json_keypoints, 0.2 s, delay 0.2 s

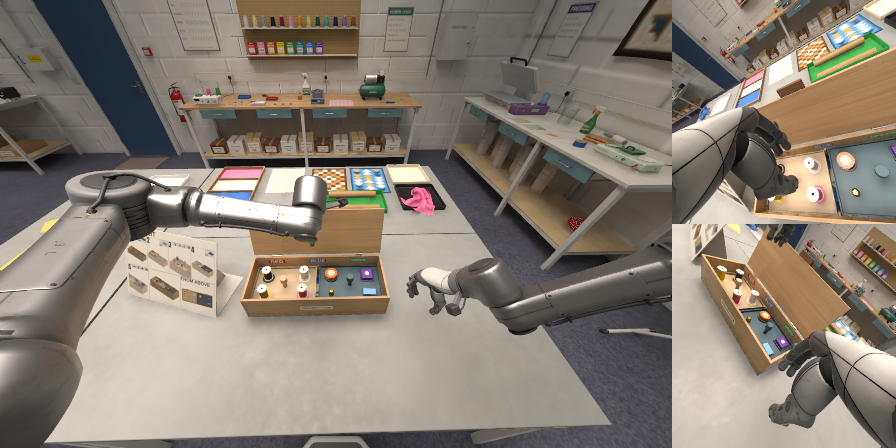R 476 -251 249, -7 -3 -100, 87 48 -7, 51, tips 13 17 134, 25 85 135, 6 85 135, -11 43 71. L 650 83 340, -10 -2 -99, -90 -42 10, 39, tips 14 -23 134, 25 -78 136, 7 -78 135, -11 -44 71. Base. Head 0 41. Camera 141 -2 843, 75 0 -66, 0 -100 0
{"right": {"points": [483.9, -247.3, 369.0, 444.8, -268.0, 251.9, 507.0, -233.7, 246.7], "thumb": [13.1, 17.4, 133.8], "index": [25.3, 84.7, 135.1], "middle": [6.5, 84.9, 135.3], "ring": [-10.6, 43.1, 71.1]}, "left": {"points": [661.6, 85.7, 459.2, 623.0, 70.6, 342.8, 676.5, 95.2, 336.9], "thumb": [14.0, -23.0, 134.3], "index": [25.4, -78.3, 135.9], "middle": [7.2, -78.4, 135.2], "ring": [-10.7, -43.6, 70.9]}, "base": [0.0, 0.0, 0.000], "head": [0.000, 0.719]}

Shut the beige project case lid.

{"right": {"points": [483.8, -247.1, 369.1, 444.9, -267.9, 252.0, 506.8, -233.7, 246.8], "thumb": [13.0, 17.5, 133.8], "index": [25.3, 84.9, 135.1], "ring": [-10.6, 43.0, 70.7]}, "left": {"points": [727.9, 83.4, 488.8, 686.9, 72.4, 372.7, 743.9, 87.4, 366.4], "thumb": [14.1, -23.3, 134.3], "index": [25.4, -77.9, 135.8], "middle": [7.1, -78.0, 135.2], "ring": [-10.7, -43.5, 70.3]}}
